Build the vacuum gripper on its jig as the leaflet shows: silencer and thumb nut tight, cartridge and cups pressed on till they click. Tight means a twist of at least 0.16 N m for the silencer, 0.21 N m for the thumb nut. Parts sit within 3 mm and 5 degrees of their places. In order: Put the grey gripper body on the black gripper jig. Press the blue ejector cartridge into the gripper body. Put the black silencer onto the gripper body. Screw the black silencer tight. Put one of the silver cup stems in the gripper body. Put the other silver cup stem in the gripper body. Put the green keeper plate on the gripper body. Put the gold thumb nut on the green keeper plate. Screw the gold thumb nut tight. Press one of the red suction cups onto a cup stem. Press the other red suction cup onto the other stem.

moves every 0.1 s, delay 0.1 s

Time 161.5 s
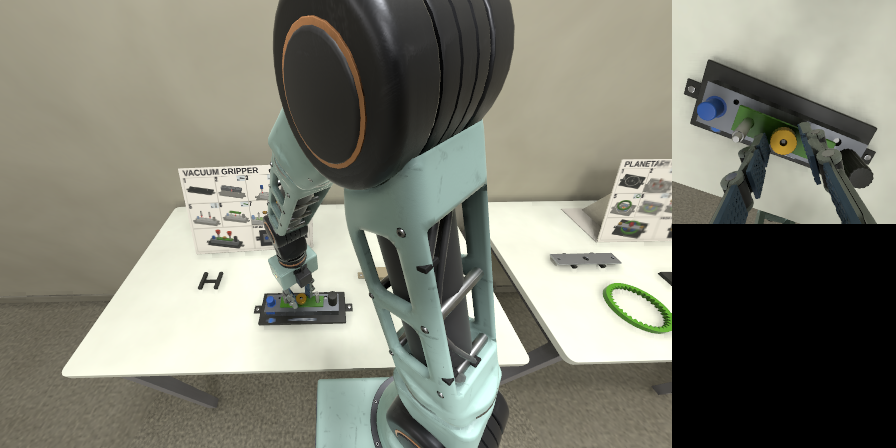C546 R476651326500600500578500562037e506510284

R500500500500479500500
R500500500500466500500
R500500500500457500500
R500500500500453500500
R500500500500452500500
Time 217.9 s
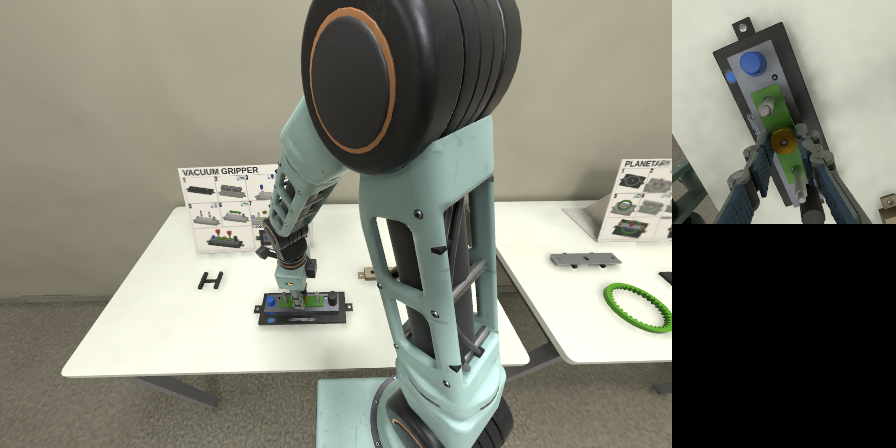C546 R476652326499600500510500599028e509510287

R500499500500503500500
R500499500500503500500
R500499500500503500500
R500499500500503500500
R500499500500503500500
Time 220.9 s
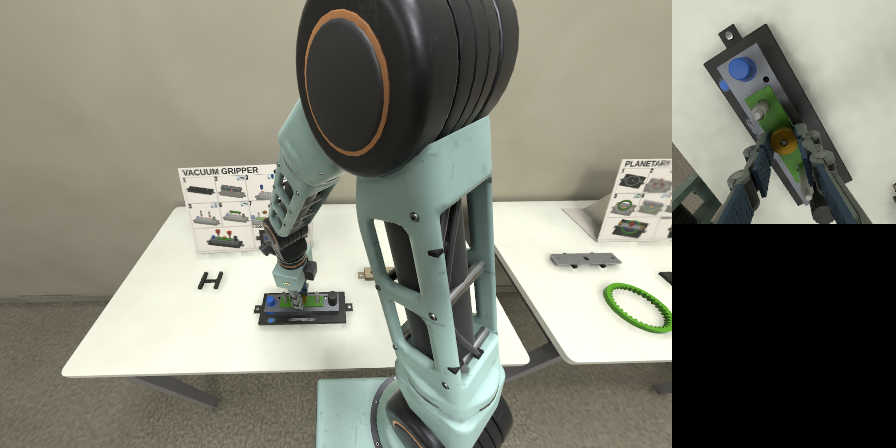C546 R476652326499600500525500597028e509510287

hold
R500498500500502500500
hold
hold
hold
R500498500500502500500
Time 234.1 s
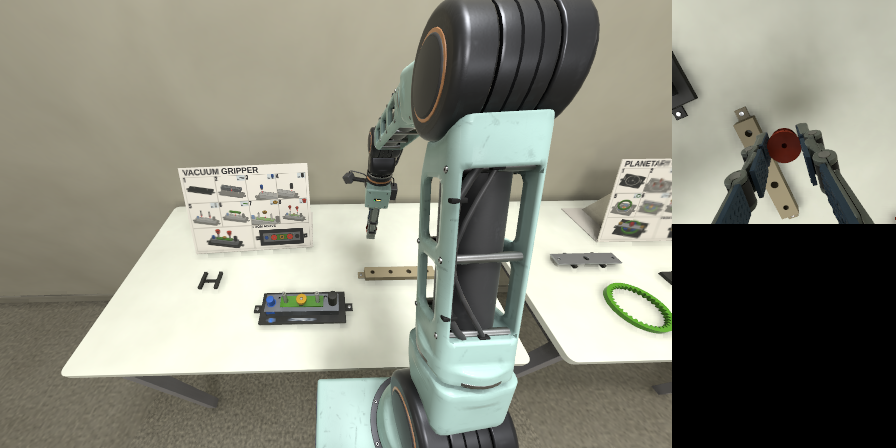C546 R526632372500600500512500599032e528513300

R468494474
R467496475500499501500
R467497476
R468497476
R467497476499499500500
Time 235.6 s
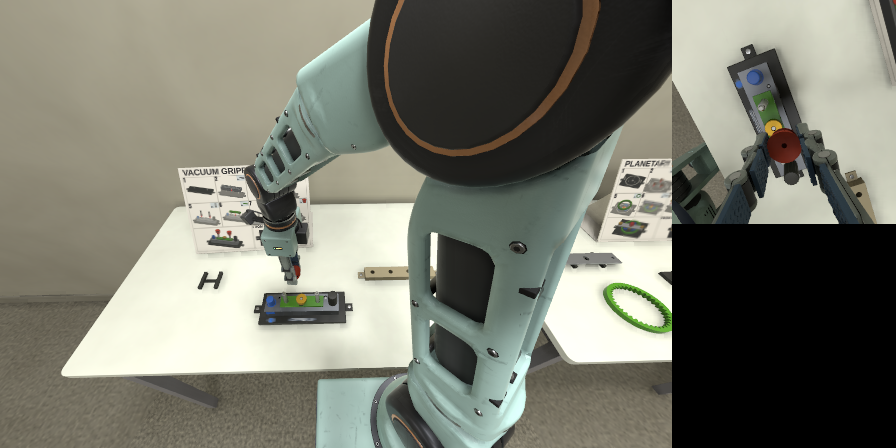C546 R473628332500600500508500600032e518505278

R482512487
R491515494
R498513498
R501508500
hold
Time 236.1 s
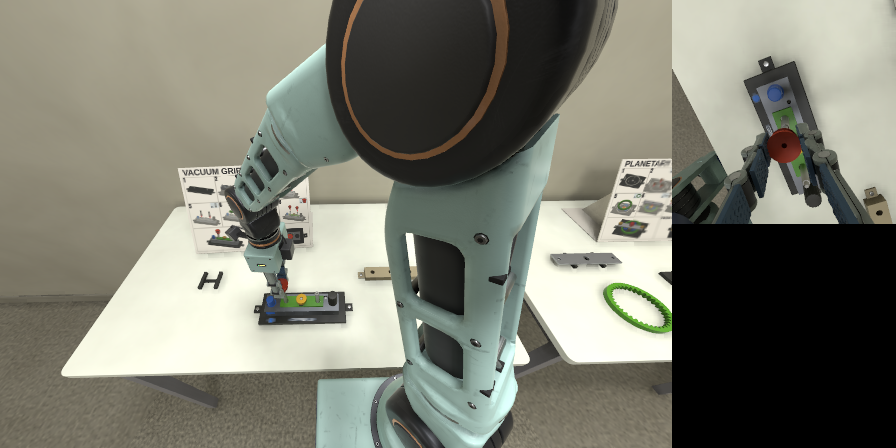C546 R465634326500600499508501600032e513507280

hold
hold
R499502501
R499504501
R499505501
R500505500
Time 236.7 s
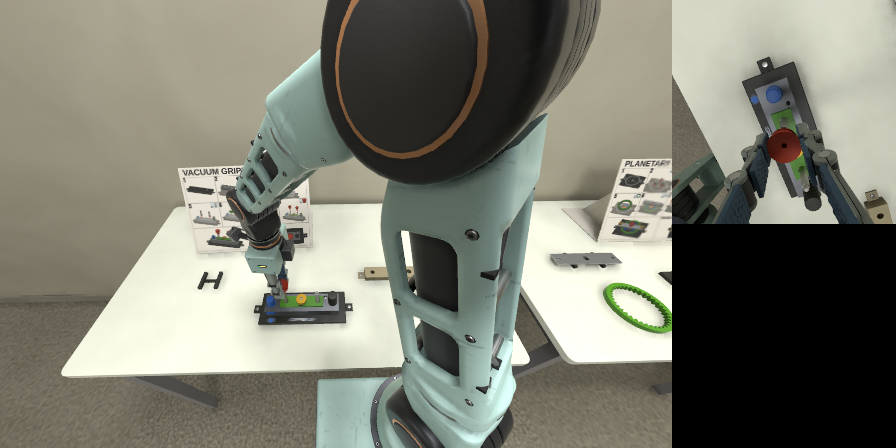C546 R465635326500600500508500600032e513507281

R500505500
R500503500
R500502500
hold
hold
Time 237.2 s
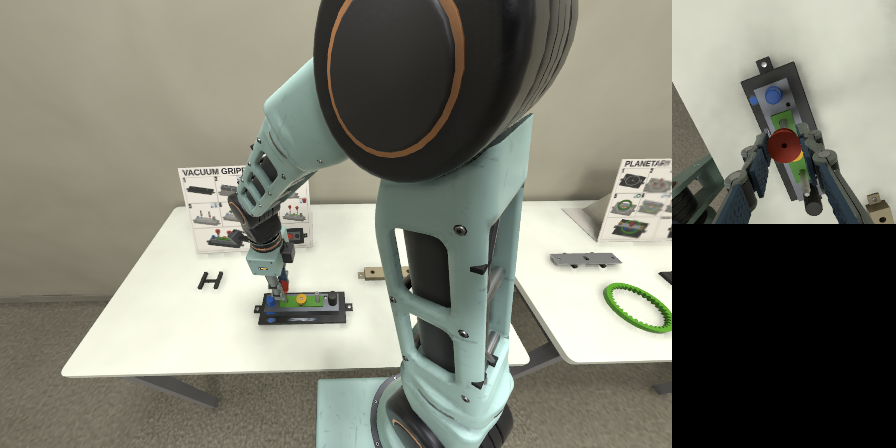C546 R465637326500600500508501600032e512508282

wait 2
R499500500
R499501500
R499502500
R500502500
hold
R500501499
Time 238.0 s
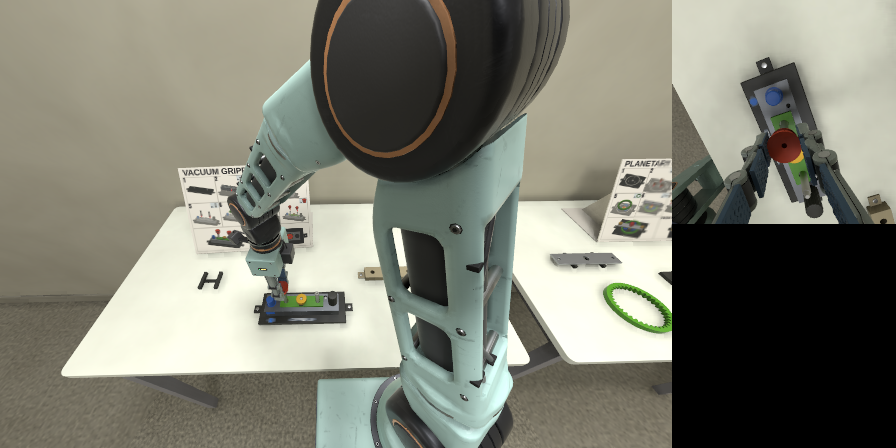C546 R464638326500600500508500600032e511508283

R500502500
R500502500
R500502500
hold
R500502500
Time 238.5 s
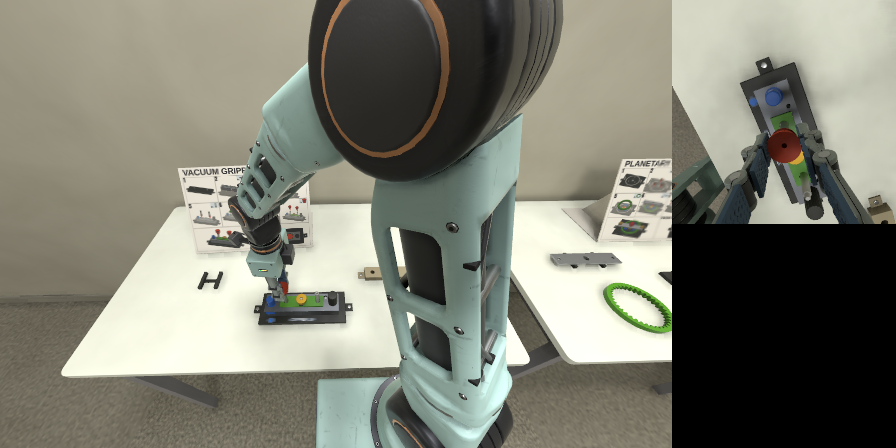C546 R464639326500600500508500600032e511508283

hold
hold
hold
R500502500
R500504500
R500507500
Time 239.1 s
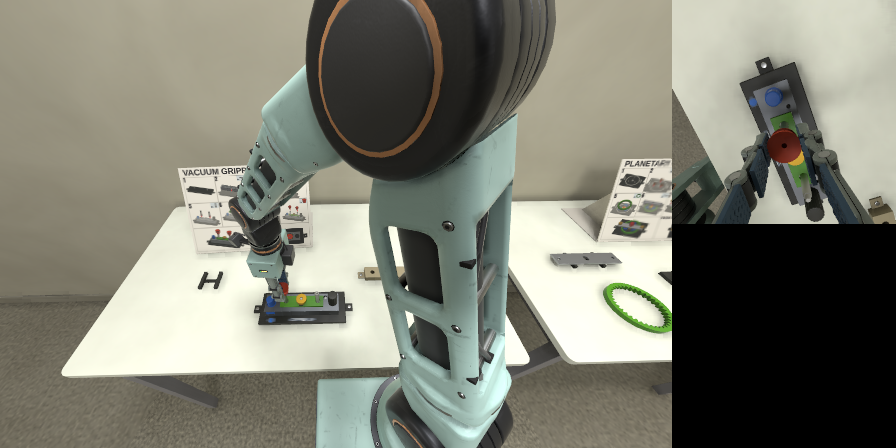C546 R464639326500600500508500600032e511509284

R500507500
hold
R500508500
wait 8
R500506500
R500504500
R500503500
R500501500
R500500500
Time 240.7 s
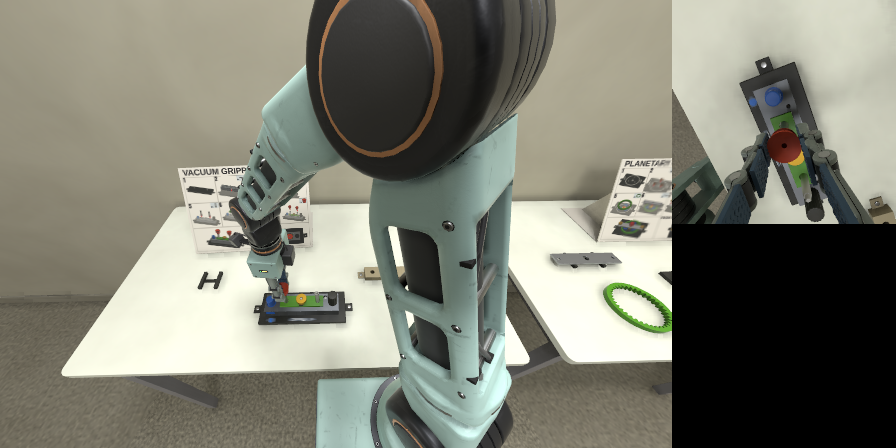C546 R464640326500600500508500600032e511509284

hold
R500499500
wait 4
R500499499500500500520
hold
hold
hold
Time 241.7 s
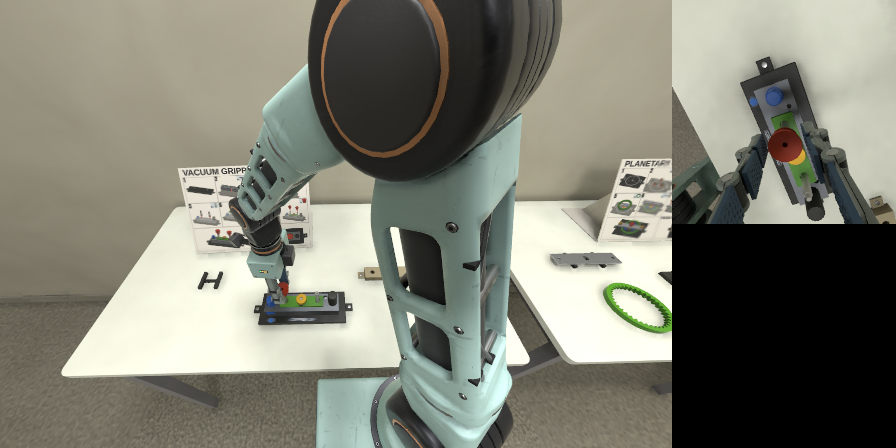C546 R464639326499600500508500600050e511508283

hold
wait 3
R500495501
R501488501500500500503
R501480500
R503475502
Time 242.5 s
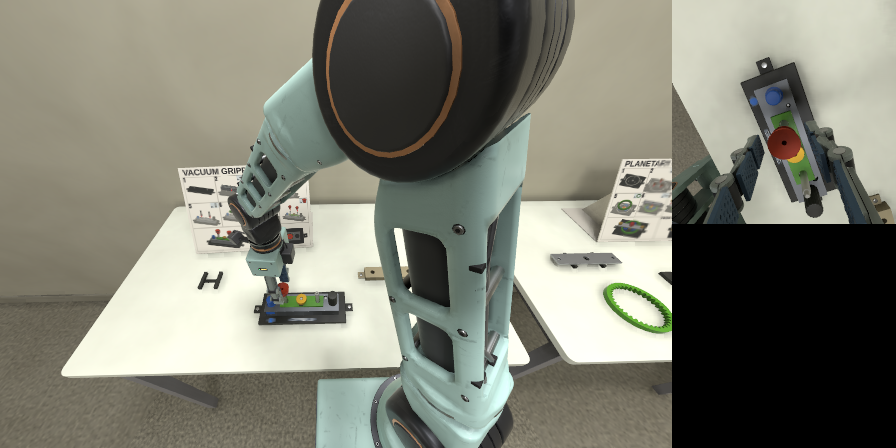C546 R465637326500600500508500600052e512508282

R515481508
R528489516
R535496521
R537500522500501500500
R537503522
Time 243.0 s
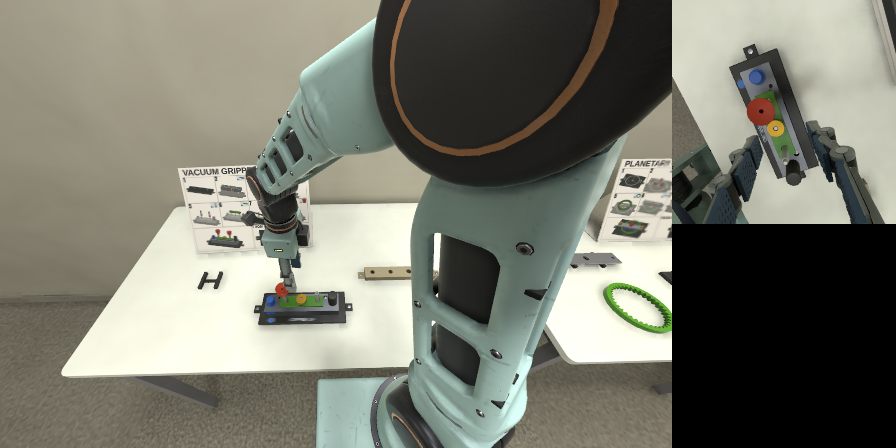C546 R475628332499600500508500600055e519505278

R538503521
R538503521
R538503521501501499500
R538502522
R537502523
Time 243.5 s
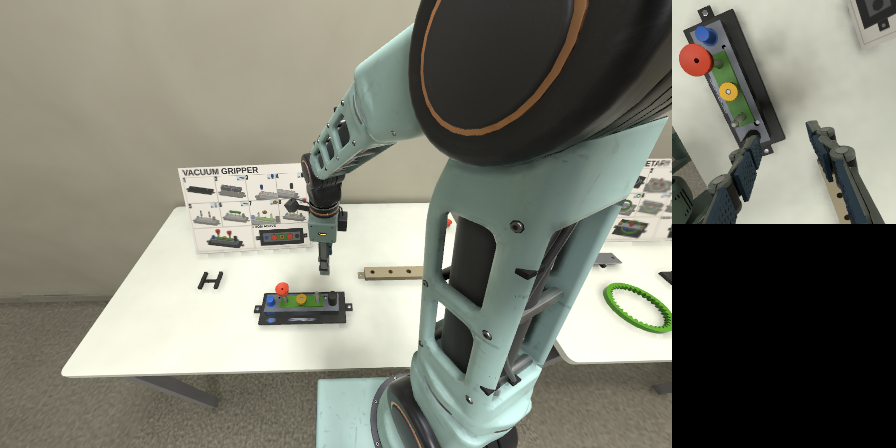C546 R496630344499600500509500600055e523505280

R536502523500501499500
R535502522
R535502522
R535503523500501500500
R535503522
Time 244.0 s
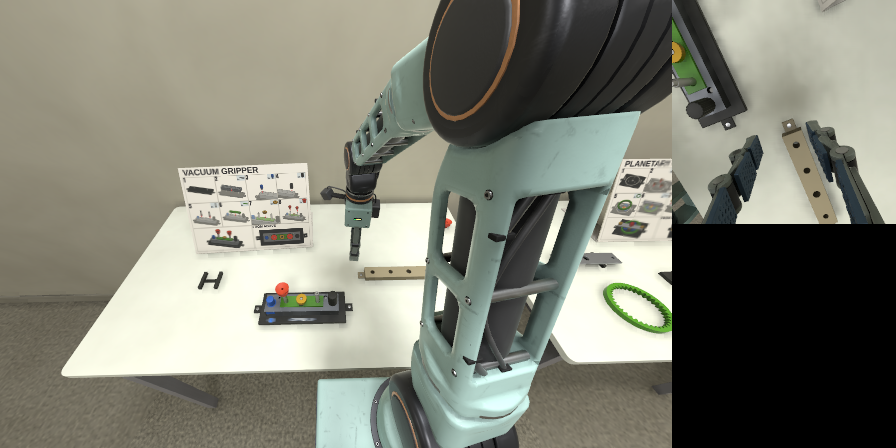C546 R516631356500600500510500600055e527507288

R536503522
R537502522
R537502522501501499500
R536503521
R536504521
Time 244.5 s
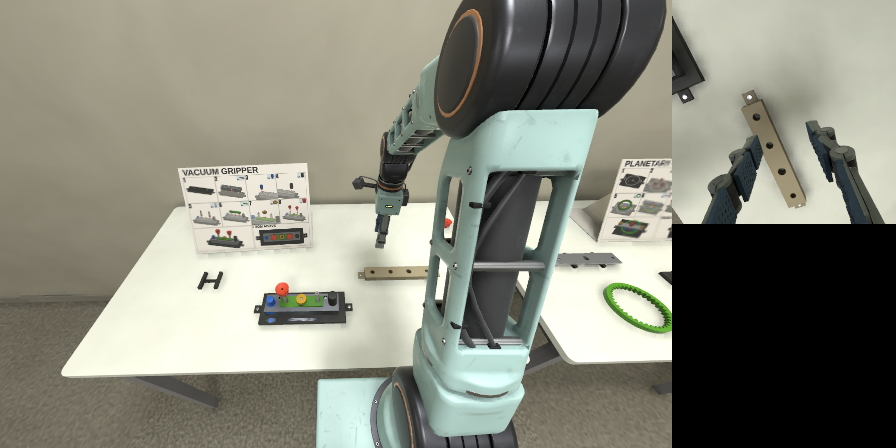C546 R536632368499600499511501599055e532511297

R538503522501501500500
R538503522e510512519
R538503522
R537503523
R538503522500501500500
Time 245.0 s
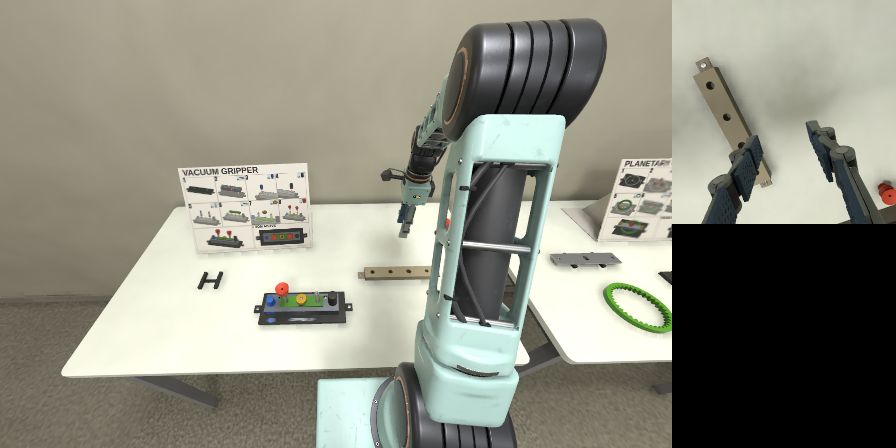C546 R556634380499600500512500599055e539517308

R537504521
R535503522501501499500
R535501522
R537501522
R538503523
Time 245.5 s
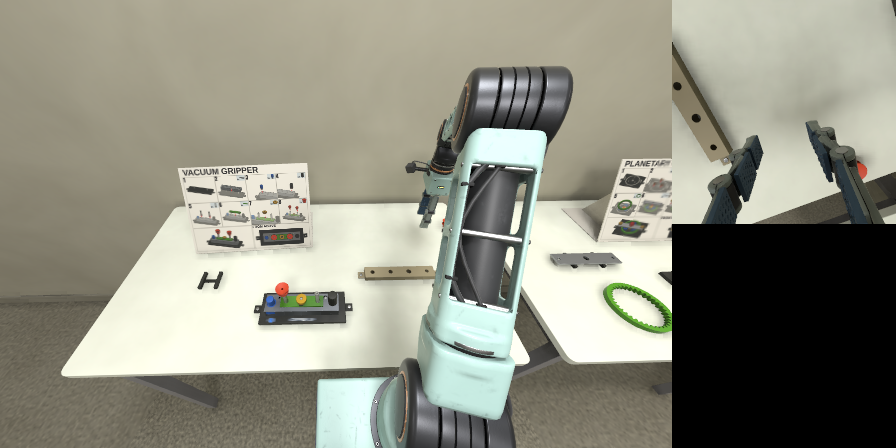C546 R577635391499600500514500599055e548527318

R538504523500501500500
R536504523
R535505522501501499500
R535507521
R533515519
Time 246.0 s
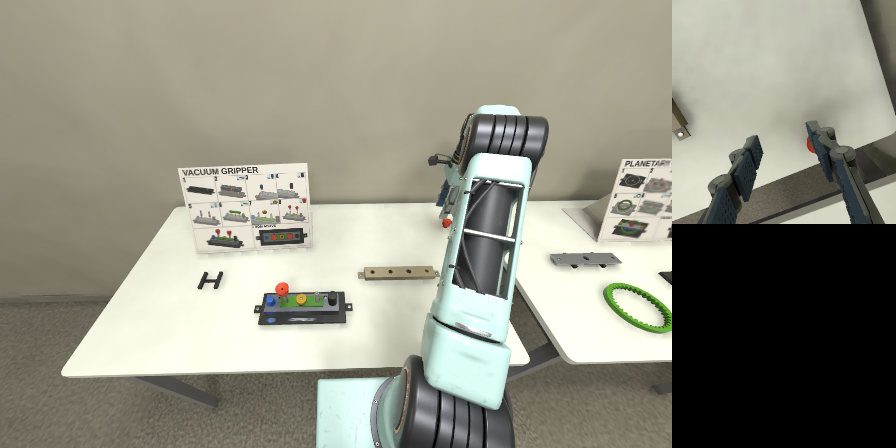C546 R595637403499600499515501599055e560544328

R529523518
R521527513
R511525508501500500500
R504520504
R501515502
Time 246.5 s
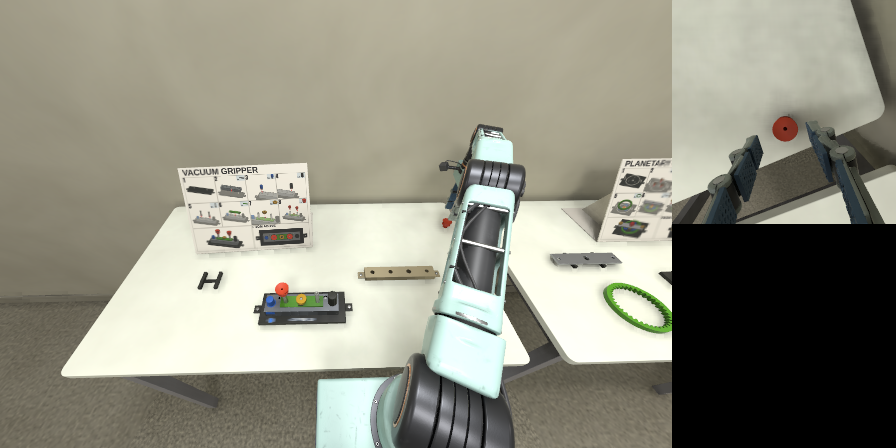C546 R610649411499600499515501599055e570566335

R500508501
hold
hold
hold
R501501499
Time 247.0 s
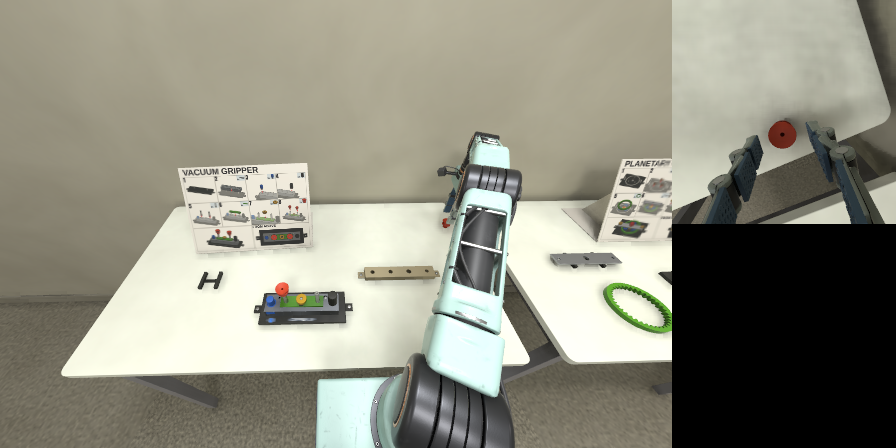C546 R610653412500600500515500599055e570567335

R501504499
R501507499
R501510498500500500497
R502512498
R502513499
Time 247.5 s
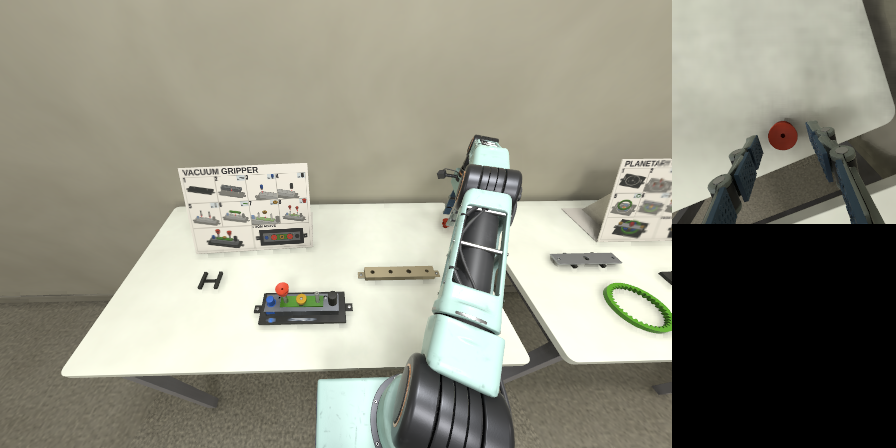C546 R611656411500600500515500599054e570568335

R501513499
R500511499
R500507500
R500506500
hold
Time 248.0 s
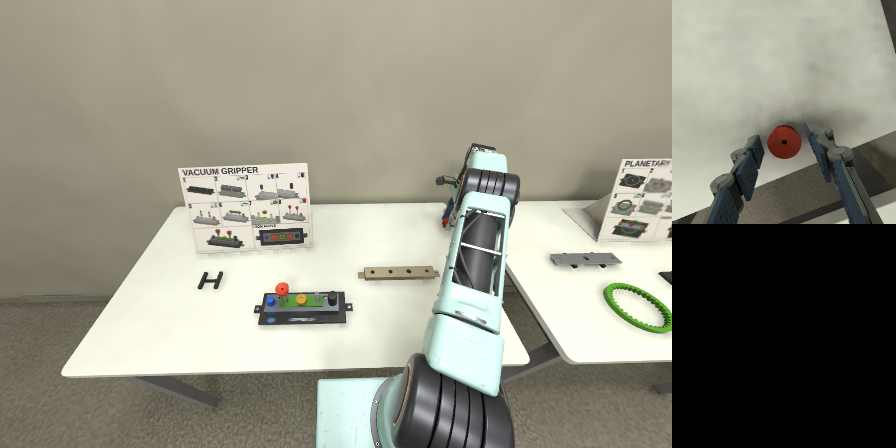C546 R611662411500600500515500599052e571570336

hold
hold
R500500500500500500460
R500500500500500500460
R500500500500500500460
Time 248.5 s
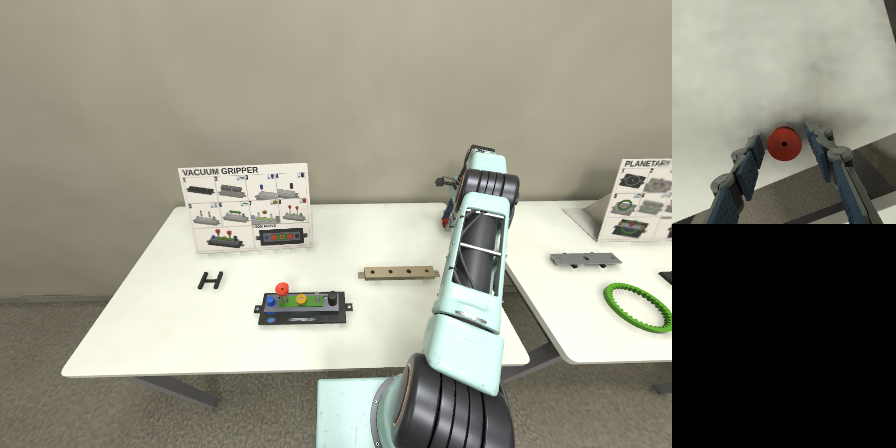C546 R611663411500600500515500599048e571570336

R500500500500500500460
R500501500500500500466
hold
hold
hold
R500495500
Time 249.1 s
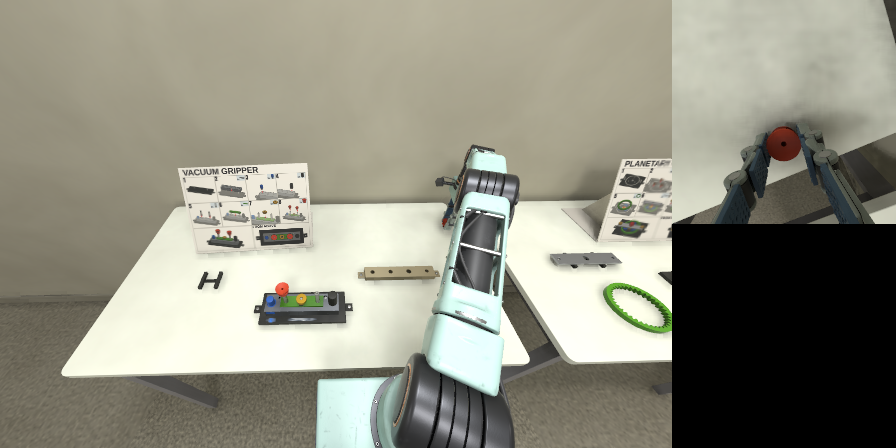C546 R611662411500600500515500599033e571570336

R500488500
R499479500
R497474499
R488474493
R478476485499500500500
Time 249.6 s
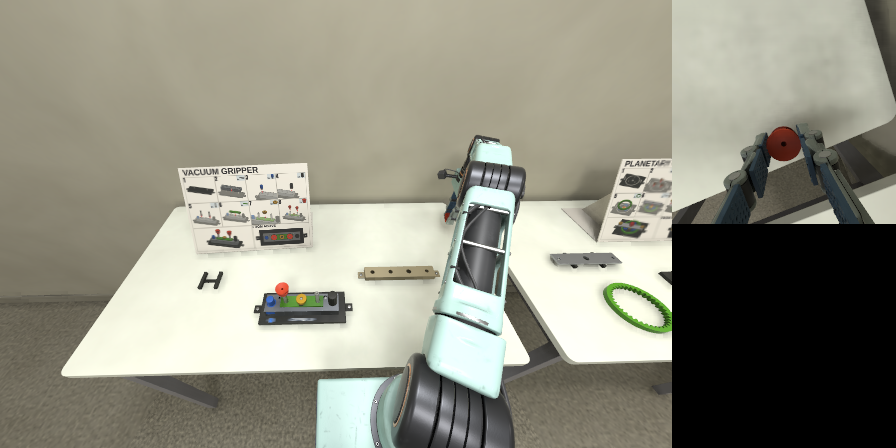C546 R610653410500600501515499599033e570566335

R470481480e476453487
R467486476
R466490476499499500500
R466491476
R466491477499499501500
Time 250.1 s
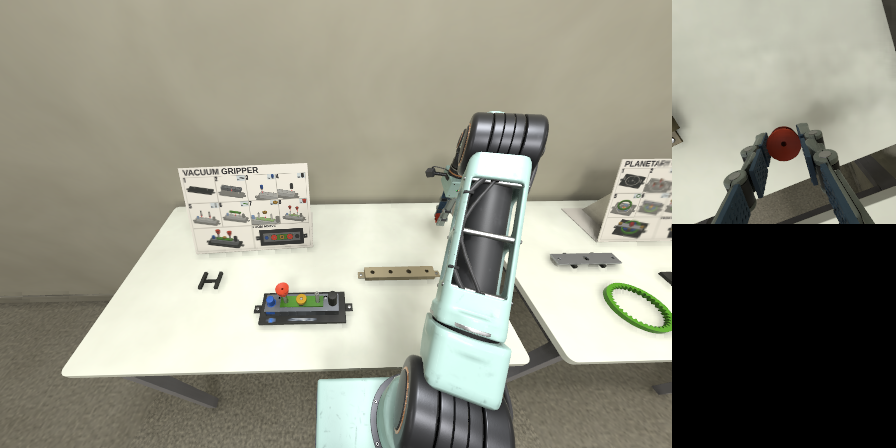C546 R595645400500600501515499599033e558542327

R466491477
R466491476
R467491475499499500500
R467490475
R466490475
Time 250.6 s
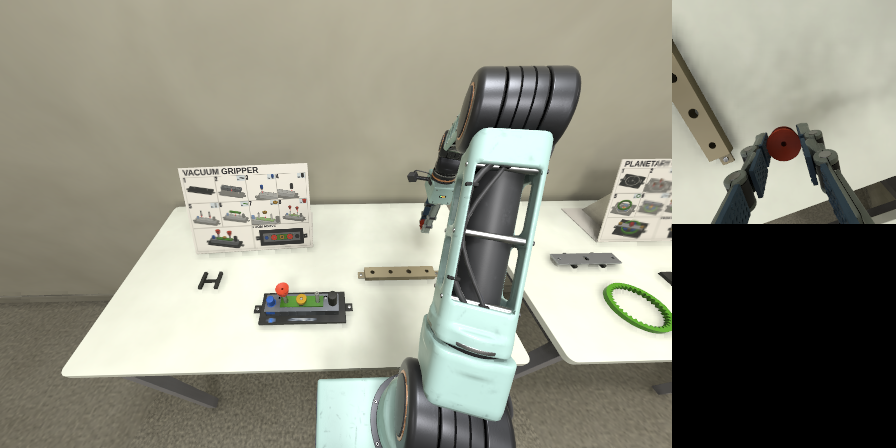C546 R575640385500600500513500599033e548526316

R465490476
R465491476499499501500
R466491477
R468492477499499500500
R467493477
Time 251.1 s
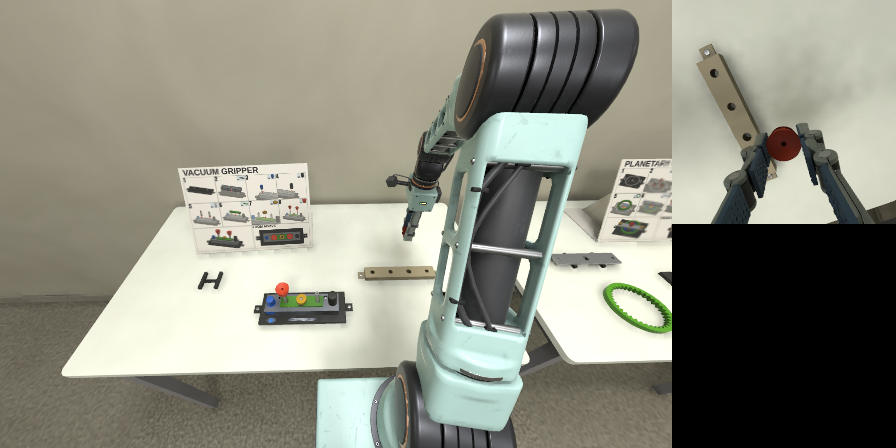C546 R556635373500600500512500599033e539515304

R466493477
R465494476
R465495477500499501500
R465496477
R465497477
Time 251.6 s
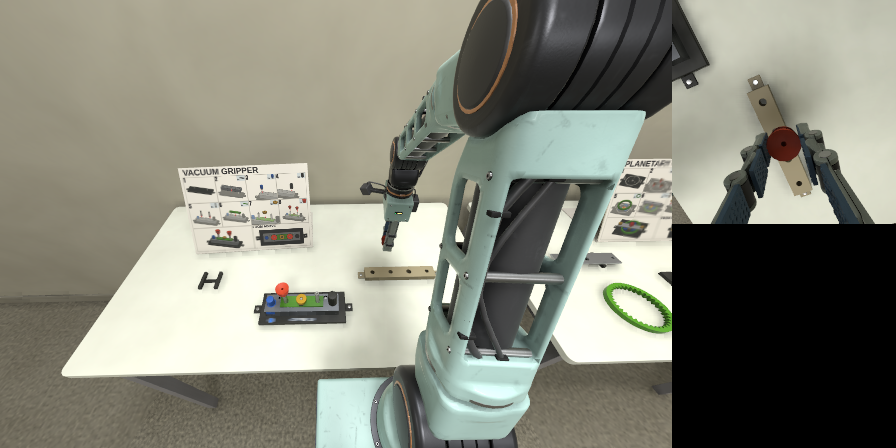C546 R537632360500600501511499599033e533509291

R465498477499499500500
R464498477
R465499477
R466500477
R465500476499499501500
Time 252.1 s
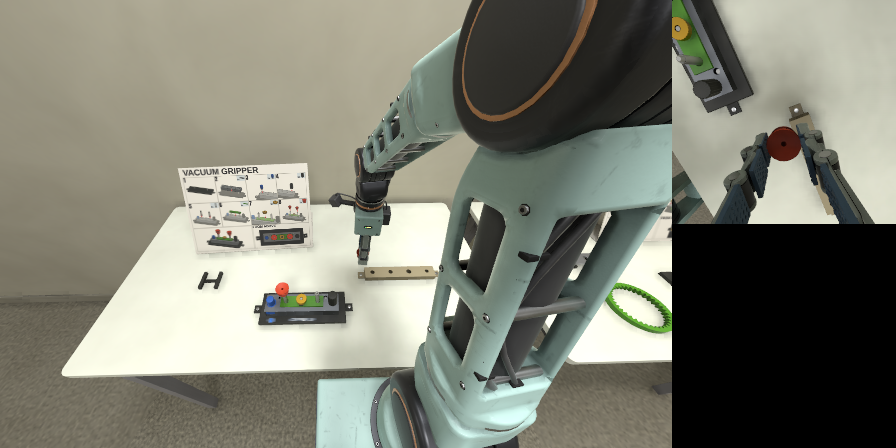C546 R519631348500600500510500600033e529505281

R464499475
R464499475
R465499477500499500500
R465498478
R468498478
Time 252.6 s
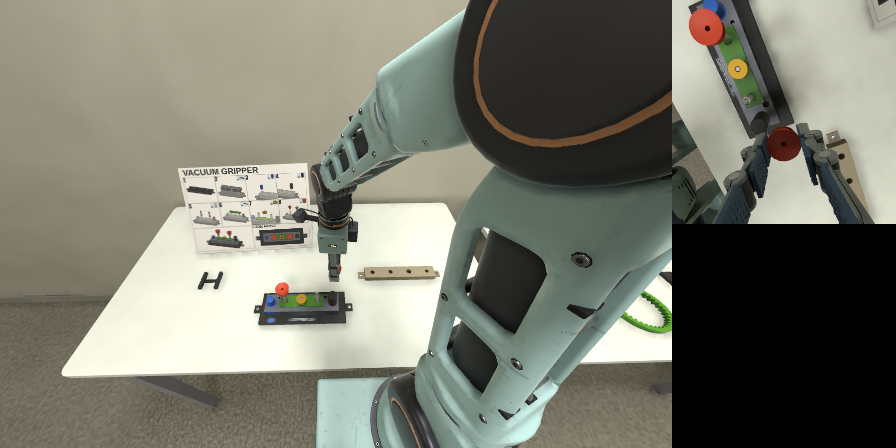C546 R498630334501600500508499600033e526504274

R474503481499499501500
R481509486
R490513494
R497513498
R501508500
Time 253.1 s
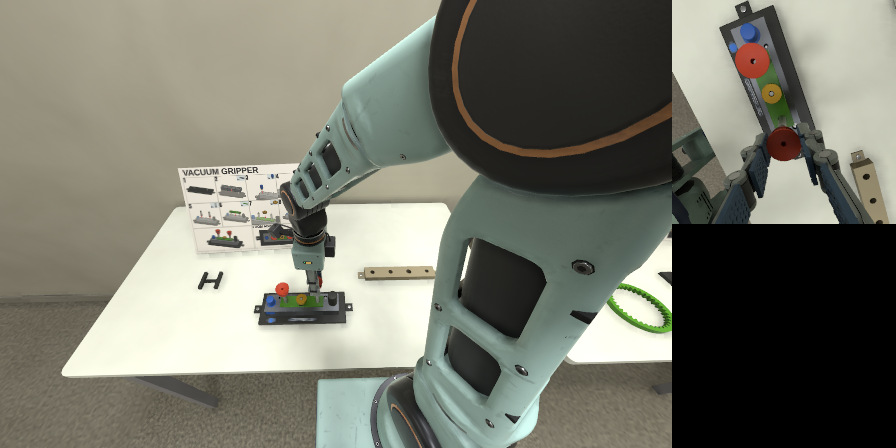C546 R487634327500600500507500600033e523504274

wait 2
R500500500
hold
R500501499
R500503499
R500504499
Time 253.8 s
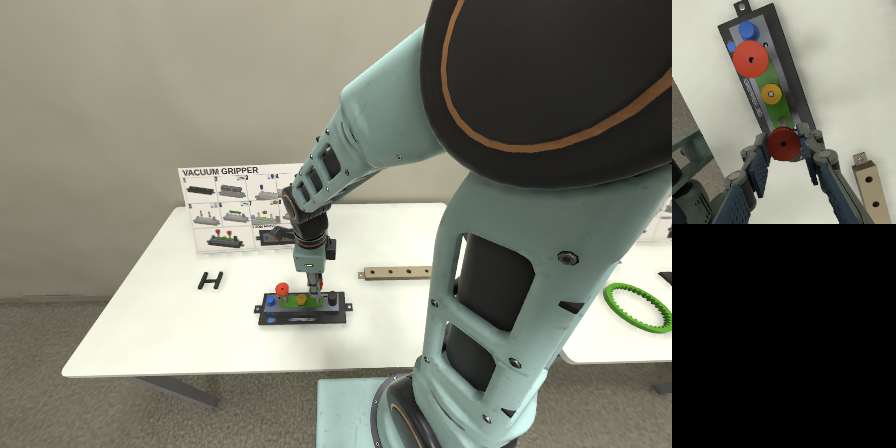C546 R488636327500600500507500600033e523504275

R500503498
R500502498
R500502499
hold
hold
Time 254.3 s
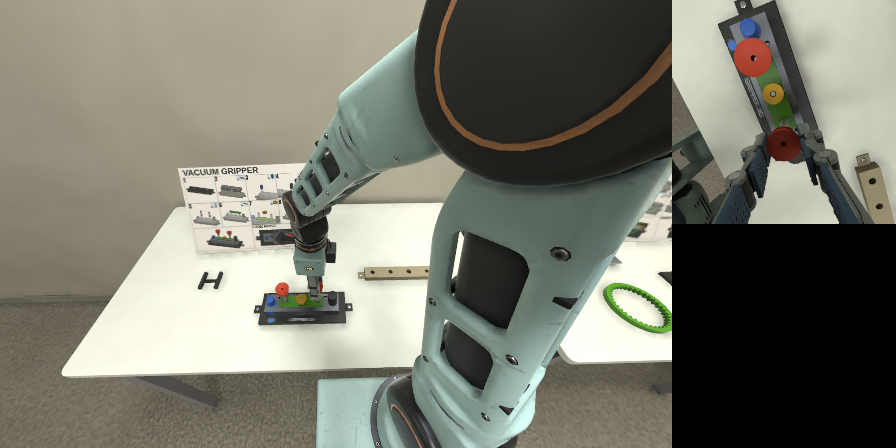C546 R488637326500600500507500600033e522504276

hold
R499500501
R499501502
hold
R500501501
R500501500
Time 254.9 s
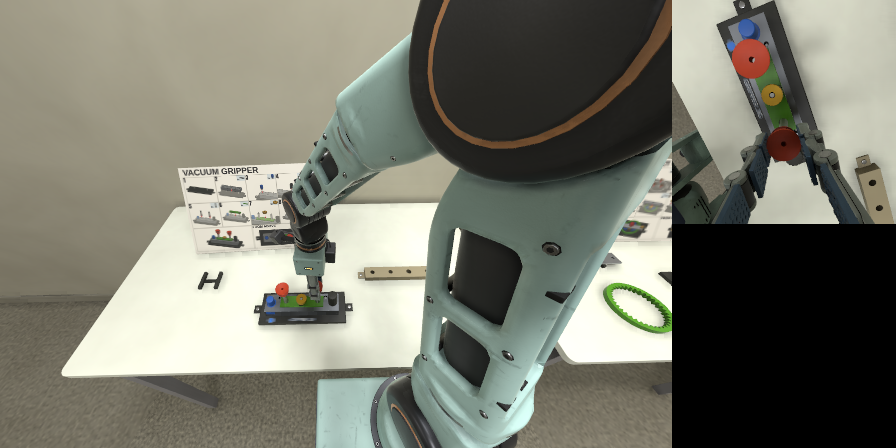C546 R487638326500600500507500600033e522504277

R500502500
hold
R500502500
hold
R500501500
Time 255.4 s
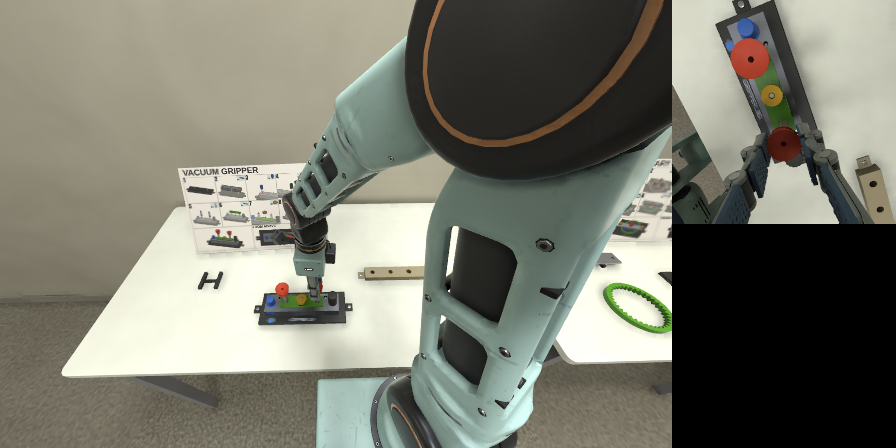C546 R487639326500600500507500600033e522505277

R500501500
R500502500
hold
hold
hold
R500502499
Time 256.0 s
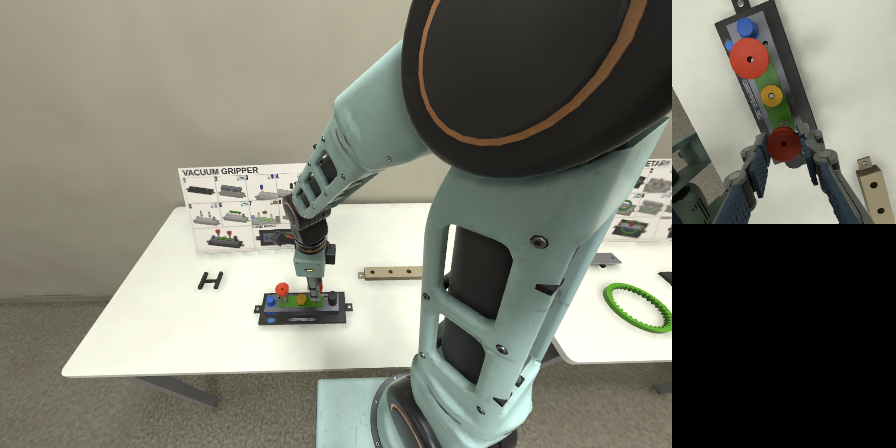C546 R487639326500600500507500600033e522505278

R500505499
R500507499
R500507499
hold
R500508499
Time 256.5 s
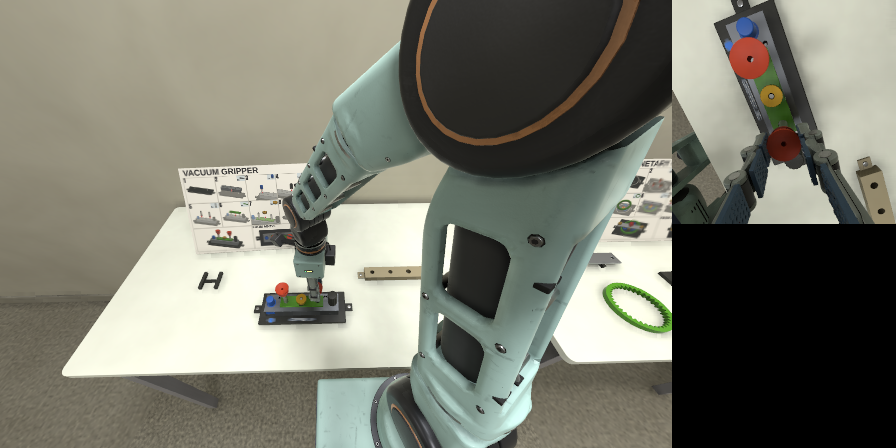C546 R487640327500600500507500600033e521505279

hold
R500507500
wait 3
R500508500
hold
hold
R500506500
R500504500
R500503500
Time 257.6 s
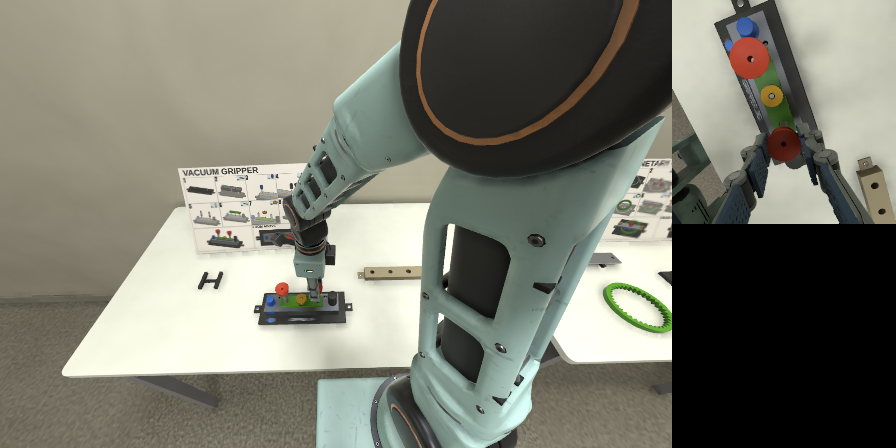C546 R487640326500600500507500600033e521505279

R500502500
R500500500
R500499500
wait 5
R500499500500500500521
hold
hold
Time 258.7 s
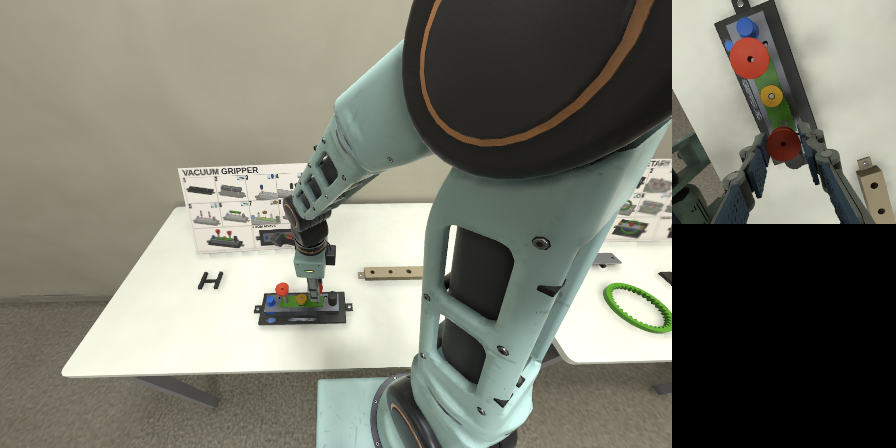C546 R487639326500600500507500600040e522505278

hold
hold
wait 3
R500494500
R500487500500500500505
R500480499
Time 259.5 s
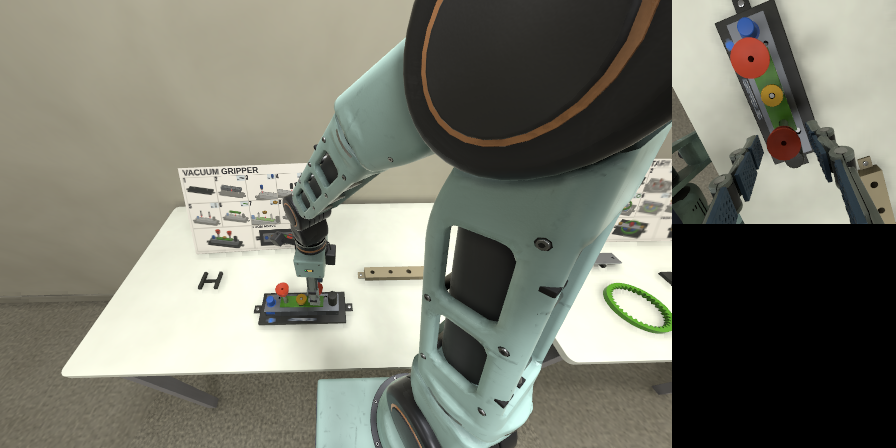C546 R487639326500600500507500600054e522505277

R502475500500500500519
R511472503
R518474505
R513485504
R505495502
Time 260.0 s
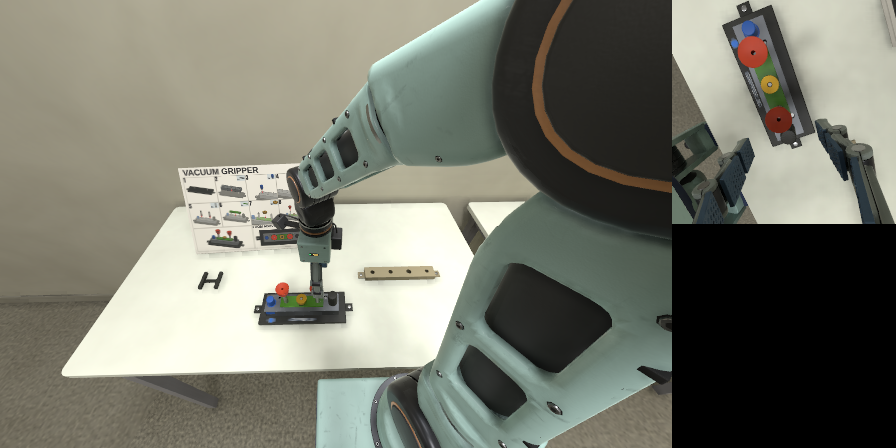C546 R491627327500600500507500600075e527502267

R500500501
hold
hold
hold
Re504500503
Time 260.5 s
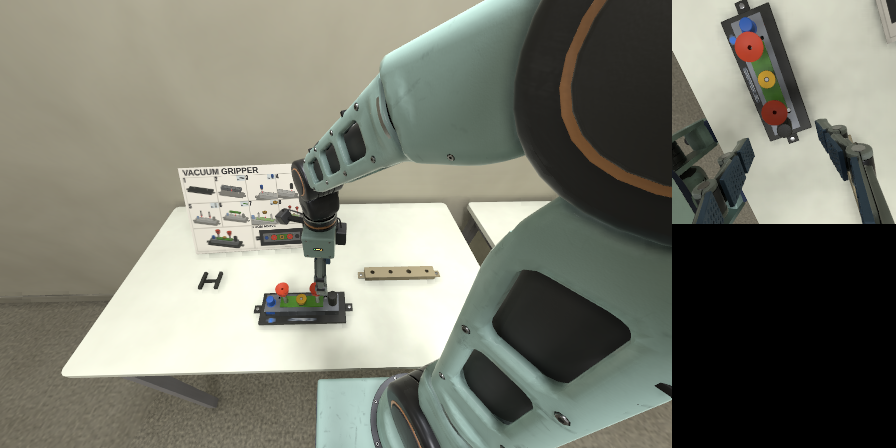C546 R493624328500600500507500600075e528502266

hold
hold
hold
hold
Re504501502
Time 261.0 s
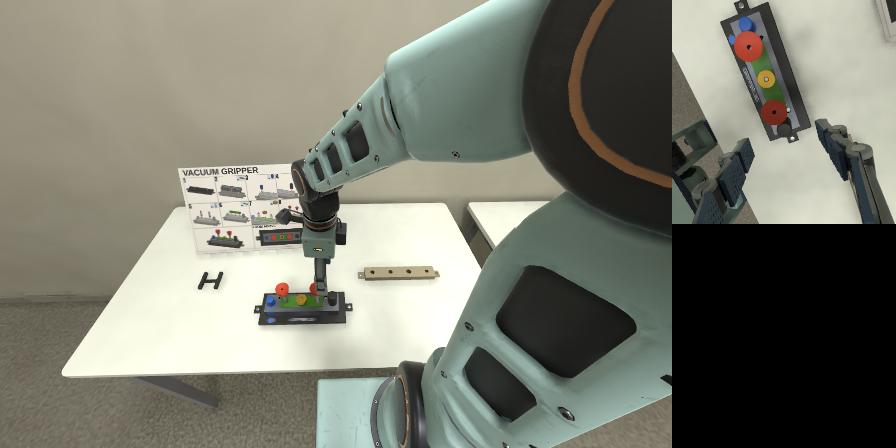C546 R493624328500600500507500600075e529502267

hold
hold
R500500500e506500504
Re508500506
hold
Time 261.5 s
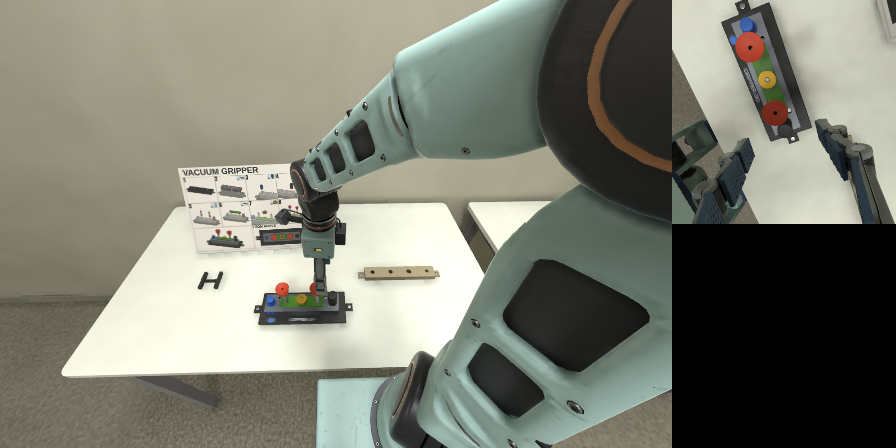C546 R493624328500600500507500600075e531502268

Re510501506
Re516502510
Re519503512
R500500500500500500521e521504514
R511496505e519503506
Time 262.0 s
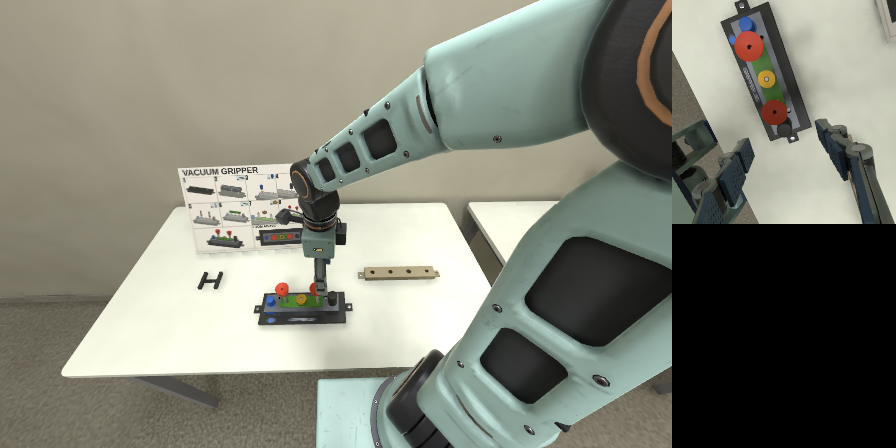C546 R493624328500600500507500600075e537503272

R526491511500500500540e517501495
R535488514500500500536
R537487515500500500538
R534488513
R529490510500500499518
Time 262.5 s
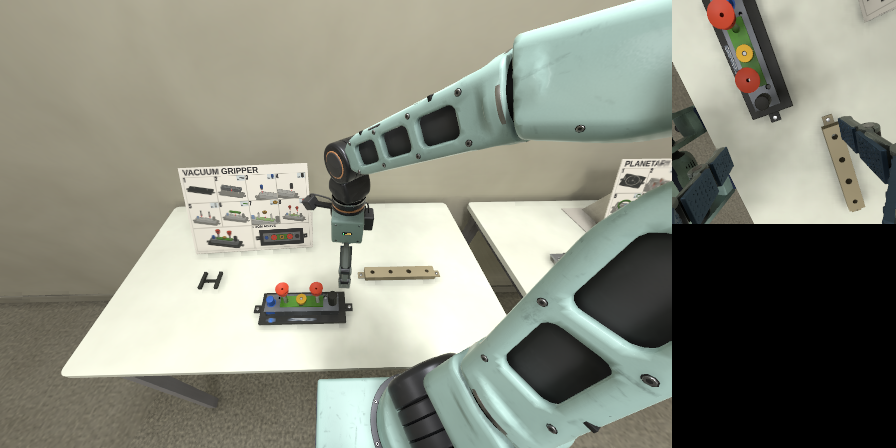C546 R506619333499600500507500600120e549504271

R521493507
R514495505
R507497503
R503499502
hold
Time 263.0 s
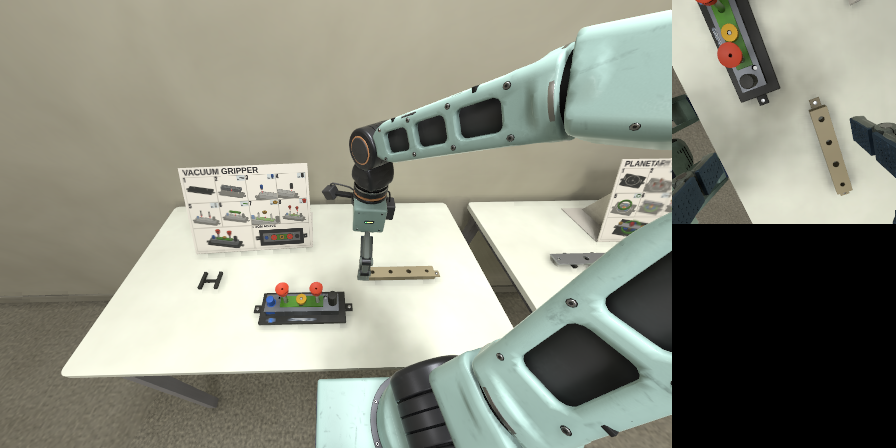C546 R517615337500600500507500600138e557506270

hold
hold
hold
hold
hold
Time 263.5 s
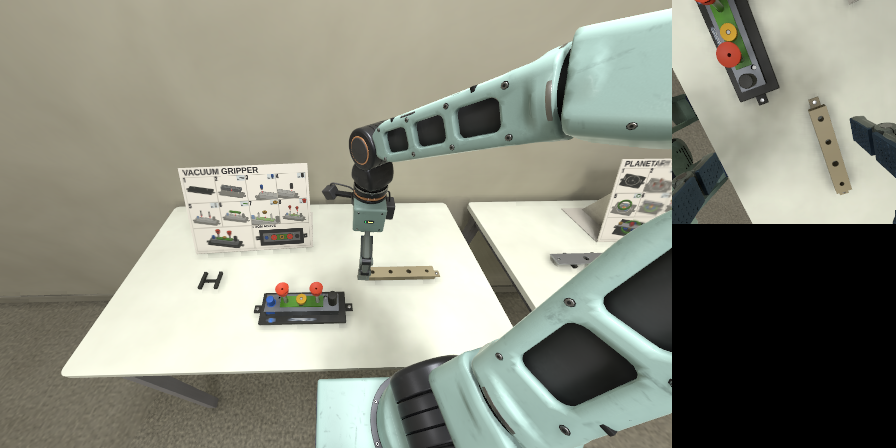C546 R517615337500600500507500600138e557506270

hold
hold
hold
hold
hold
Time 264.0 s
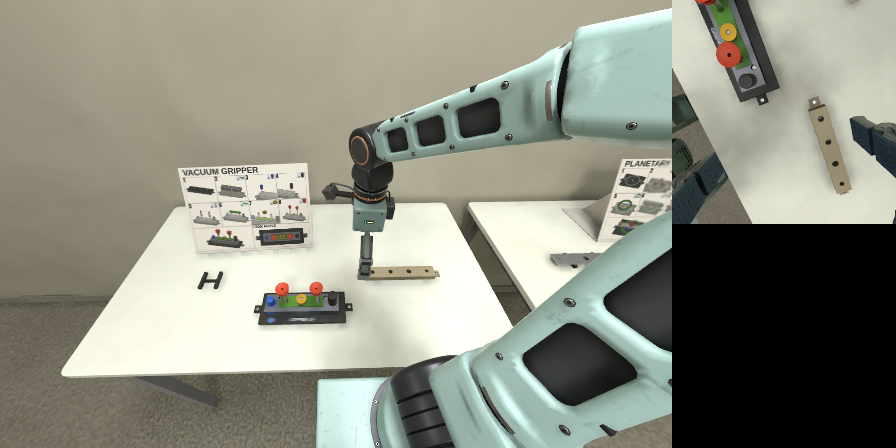C546 R517615337500600500507500600138e557506270

done
